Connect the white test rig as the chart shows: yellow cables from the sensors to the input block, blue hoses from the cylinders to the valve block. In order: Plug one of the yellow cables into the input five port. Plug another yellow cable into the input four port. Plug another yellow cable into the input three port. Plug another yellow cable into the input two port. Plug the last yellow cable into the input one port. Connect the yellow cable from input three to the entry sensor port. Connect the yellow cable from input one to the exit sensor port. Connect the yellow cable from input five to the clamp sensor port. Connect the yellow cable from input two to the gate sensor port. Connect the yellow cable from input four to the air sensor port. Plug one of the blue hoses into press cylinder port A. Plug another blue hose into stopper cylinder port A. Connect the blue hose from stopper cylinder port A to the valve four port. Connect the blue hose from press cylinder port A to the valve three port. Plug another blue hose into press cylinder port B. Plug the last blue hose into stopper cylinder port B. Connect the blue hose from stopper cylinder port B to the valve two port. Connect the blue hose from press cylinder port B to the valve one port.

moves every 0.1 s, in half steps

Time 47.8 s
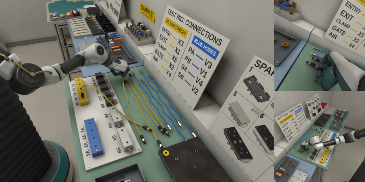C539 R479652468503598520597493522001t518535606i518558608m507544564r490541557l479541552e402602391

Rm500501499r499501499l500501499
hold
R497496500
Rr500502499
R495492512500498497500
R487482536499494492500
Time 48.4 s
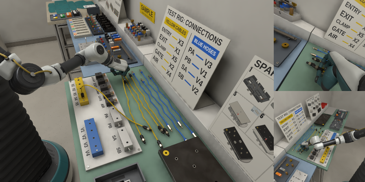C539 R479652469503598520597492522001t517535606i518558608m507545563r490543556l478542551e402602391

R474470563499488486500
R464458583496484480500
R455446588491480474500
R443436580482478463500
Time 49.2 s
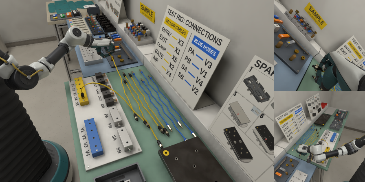C539 R462632487542591500579463548001t517535606i518558608m507545563r490543556l478542551e384613406

R433454412456496456500t502517490i504482488
R435466401456498459500t503519489i505481487
R441476395456500462500t503521487i505479485
R443488392455500463500
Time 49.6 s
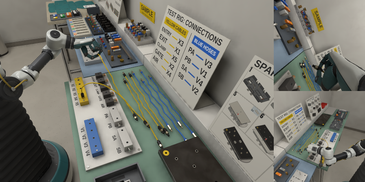C539 R451624468565572477567458561001t518535606i518557608m507545563r490543556l478542551e371617393

R447500390451496468500
R451514388445492468500
R457526391443488471500
R463536396441484473500
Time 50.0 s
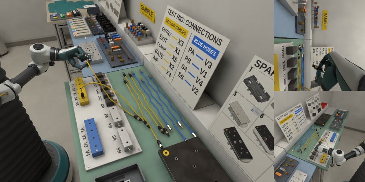C539 R442625446580545460556469577000t518535606i518557608m507545563r490543556l478542551e363614372

R468540406443482477500
R473540415446480482500
R479540436458484487500t502518490i504482488m500501499
R486542461473490492500t502513493i503486491r500501499l500501499
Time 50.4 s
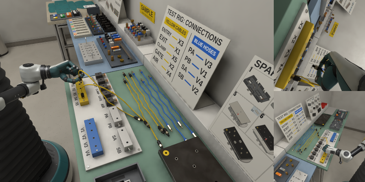C539 R437632429589520460542492590001t518535606i518557608m507545563r490543556l478542551e362604353

R495540485487496497500t501509496i502490494m500501499
R498532496r500500499
R499520502
R497510503
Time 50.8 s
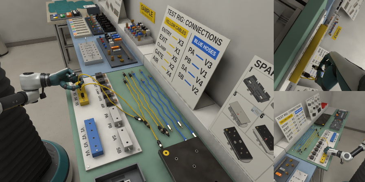C539 R437638427590516460541496591002t518535606i518557608m507546562r490544555l478543550e360604353

hold
hold
hold
R500496503t501510495m500499501r500500501l500499501
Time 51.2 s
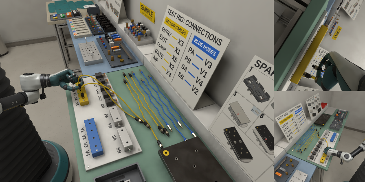C539 R436639426590516460541496591002t518535606i518557608m507546562r490544555l478543550e360604353

hold
hold
hold
hold
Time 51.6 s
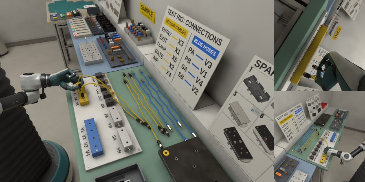C539 R437639427590516460541496591001t518535606i518557608m507545563r490543556l478542551e360604353

hold
hold
hold
R500498503
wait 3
R502506504
R503516505499498502500
R502518504
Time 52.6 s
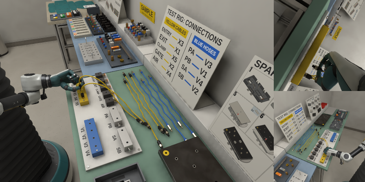C539 R437640427590517461540496591001t518535606i518557608m507545563r490543556l478542551e361604354

R500512503
R497506503
R499506504
R500506503
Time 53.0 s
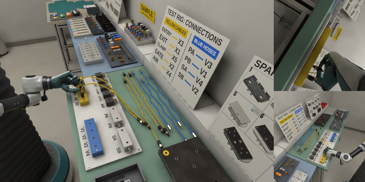C539 R437643427591517461540497592001t517535606i518557608m507545563r490543556l478542551e360605354

R500504503
R499504502
Rt503512494i503488493l501500500
R500502500t503515492i503486491
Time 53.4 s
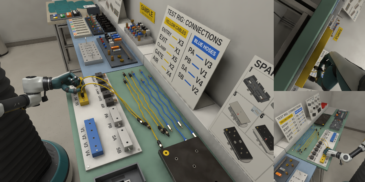C539 R437644427591517461540496592001t517535606i520557608m507545563r490543556l478542551e360605355

R500502500t503516491i501483489
Rt504518489i500482487
R497500500500500500500t505520488i503480486
R499500502t505521487i504479485
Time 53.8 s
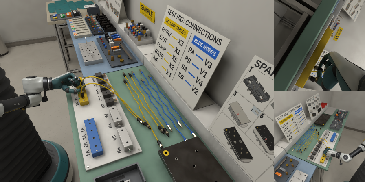C539 R437644427591517461540497592001t516535606i519557608m507545563r490543556l478542551e360605355

hold
hold
R500500503
R500504503
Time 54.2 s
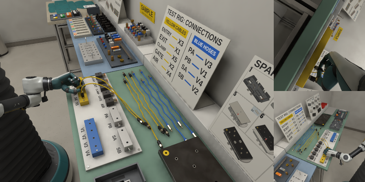C539 R437644427591517461540496592001t516535606i518557608m507545563r490543556l478542551e360605355

R499506502
R500510500
R500512500
R500516497
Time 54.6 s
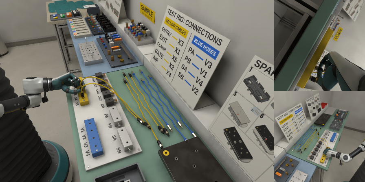C539 R437645427591517461540496592001t516535605i518557608m507545563r490543556l478542551e361605355

R500518497
R501520496
R501518496
R501518496
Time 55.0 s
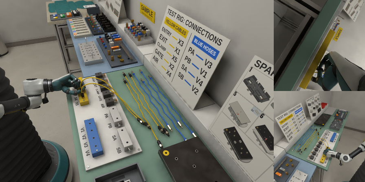C539 R437646427591517462540495592000t515536605i518557608m507545563r490543556l478542551e361605355

R501518496
hold
hold
R501510498t505517490i504483488
R502504501t502507497i501493496
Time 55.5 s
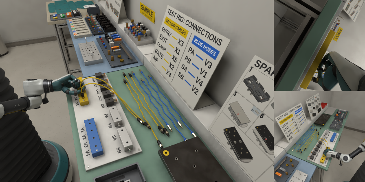C539 R437647427591517462540495592000t514536605i518557608m507545563r490543556l478542551e361605355

R502498504t500499500i500501500
R500494506t500497500i499503500
R499492507t500495500i499504500
R492488509t502494501i499506500m500499505r500500503l500499501
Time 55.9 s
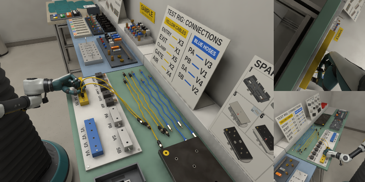C539 R437646427591517461540496592005t513532605i518560608m507545563r490543556l478542551e360606355

R473478516503502500500t504495501i500504500m500498507r500498506l501498505
R456466526506502502500m500499508r500496505l500499504
R470456537524502515500t502501501m499500506r500498505l500499503
R497448546542504528500t501502500m499501504r500501503l501498503
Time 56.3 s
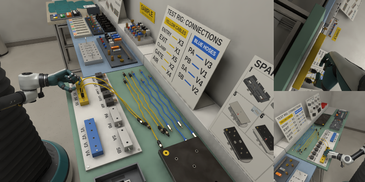C539 R432641431589523461541492591011t517528606i518564608m507543571r490540562l478540555e354607357

R516442554554502539500m500500503r500501503
R520440560557500542500r500500502l501499502
R521442564551498545500m500500501l500500501
R524444566547496546500r500499501
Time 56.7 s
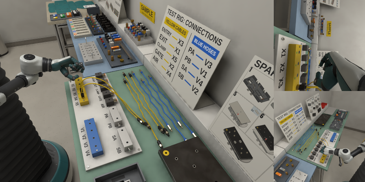C539 R435632442578558476547472584009t518530606i518564608m506543574r490541565l479538558e362607358

R531456567531492546500l500501501
R540472564518488543500
R551488558503488542500l500501501
R561504548493490539500
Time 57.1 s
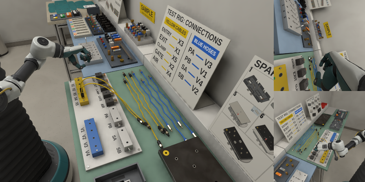C539 R442627455558581491549474583009t518530606i518564608m506543574r490540566l479539559e386601362

R573518538487492539500
R584530528486496541500
R590536518493500544500
R594542511502504547500
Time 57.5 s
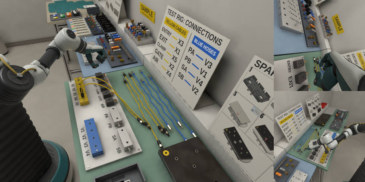C539 R457633460534593485551495586009t518530606i518564608m506543574r490540566l479539559e407589369

R598548501513510549500
R595552495524514548500
R589550490533520542500
R577546488538524536500
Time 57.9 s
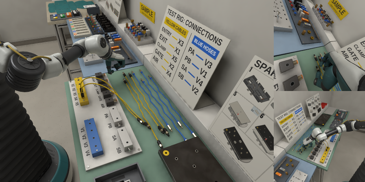C539 R475643460503600496558501581009t518530606i518564608m506543574r490540566l479539559e415583375

R562538487536524526500
R547530488531522519500
R532520491522518511500
R521512492516514506500
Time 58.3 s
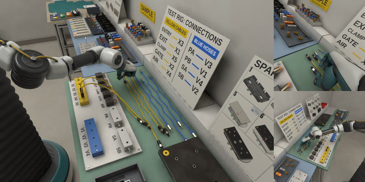C539 R485649459489598518570495571009t518530606i518564608m506543574r490540566l479539559e416584379

R510506495509508502500
R501500498
hold
hold
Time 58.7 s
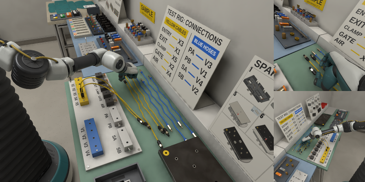C539 R487650459488597522572493569009t518530606i518564608m506543574r490540566l479539559e416584379

hold
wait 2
R494496500
hold
R496496499
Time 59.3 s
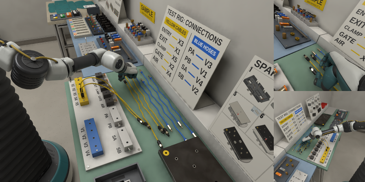C539 R486650458488597522572493569009t518530606i518564608m506543574r490540566l479539559e416584379

hold
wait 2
R496502502500512500500
R495506503500526500500
R490508505500534500500
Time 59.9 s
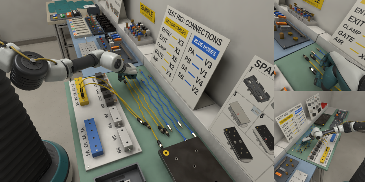C539 R486651459490597523577493563009t518530606i518564608m506543574r490540566l479539559e415586379

R492506506500536500500
R492506506501536498500
R493510505501534498500
R495518503500522500500
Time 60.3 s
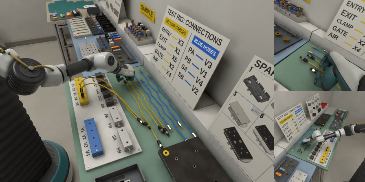C539 R485653459496597525590493543009t518530606i518564608m506543574r490540566l479539559e410592379

R497524503
R499526502
R499520502
R500510500
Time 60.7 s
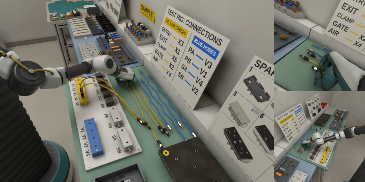C539 R485658460496597525592494539009t518530606i518564608m506543574r490540566l479539559e407596383

R503502503
R505498504
R506496505
R506496505
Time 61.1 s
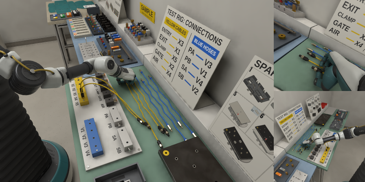C539 R487659460496597525592493539009t518530606i518564608m506543574r490540566l479539559e407596385

R505498504
R502504501
R497508500
R496508499
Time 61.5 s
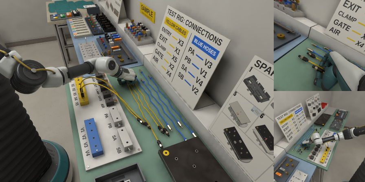C539 R487660461496597525592493539009t518530606i518564608m506543574r490540566l479539559e407597387

hold
Rt500500501
hold
hold
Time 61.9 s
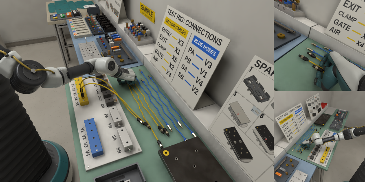C539 R487660461496597525592493540008t518530605i518564608m506543574r490540566l479539559e407597387

Rt499504501i500494499
Ri500495500
R497502500498500499500t500504501i501495500
Rt500497501i501494500
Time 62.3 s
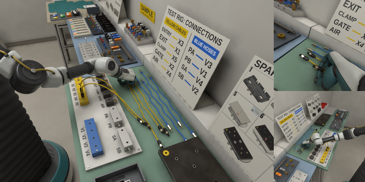C539 R487660461497597525592493540004t518533606i518561609m506543574r490540566l479539559e407597387

Ri501494499
Ri501493499
Ri501493499
Rt500499501
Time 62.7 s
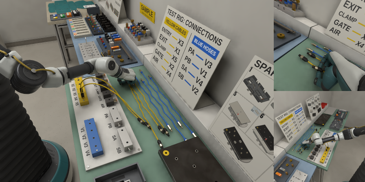C539 R488660461497597525591493540004t518530606i519556609m506543574r490540566l479539559e407597387

Rt500508497i501491494m500500499r500500499l500500499
Rt501518492i503484488m500500497r500500497l500500497
Rt502524487i505479482l501500497
Ri505478483m500500497r500500497
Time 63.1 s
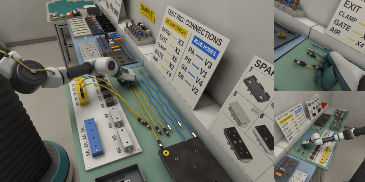C539 R487660461497597525592493540000t518534605i519555608m506544572r490540563l479539557e407597387

R498498499m500500497r500500497l501501498
R498492499m500500497l500500498
R497484500t503519490i505479485m500500497r500500497l500500498
R497472500t502515493i504481488m500500497r500500497l500500498
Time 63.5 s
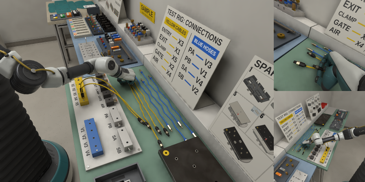C539 R487660461497597524592493539000t517535605i519556609m506544568r490540560l479540554e407597386

R497464500t502511495i503485491m500500497l500501498
R497460500t501509496i503486492m500500497r500501497l500501498
R497466500i503486491m500500497l500501498
R499474502m500501498
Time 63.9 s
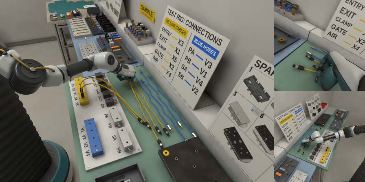C539 R487653461497597525592493540000t518535606i518556610m506544564r491541557l479541552e409593383

R497486500m500501498r499501499l500501499
hold
hold
Rr500502500
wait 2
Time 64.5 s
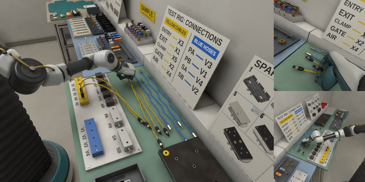C539 R487652461497597524592493540001t517535606i518556610m506545562r490543556l478542551e410592382

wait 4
R497508500
R499520502
R500530500
R500528500
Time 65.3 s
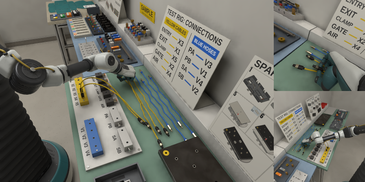C539 R487656461497597524592493540001t517535606i518556610m506545562r490543556l478542551e409595384

R497524500
R497516500
R497508500
hold
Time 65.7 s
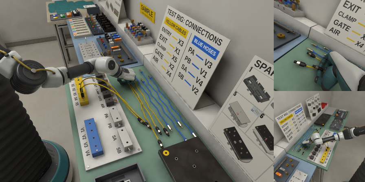C539 R487660461497597524592493540001t517535606i518556610m506545562r490543556l478542551e407597386

hold
hold
hold
hold
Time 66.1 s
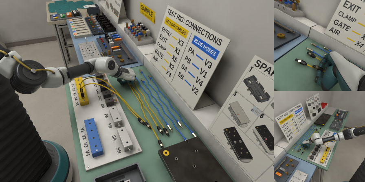C539 R487660461497597524592493540001t517535606i518556610m506545562r490543556l478542551e407597386

hold
R500498500
hold
hold
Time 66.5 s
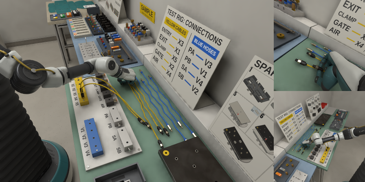C539 R488660461497597524592493540001t517535605i518556610m506545562r490543556l478542551e407597387

hold
hold
Rt501509496i502488492m500500501l500500501
Rt501504498i501495495m500499505r500498504l501499503
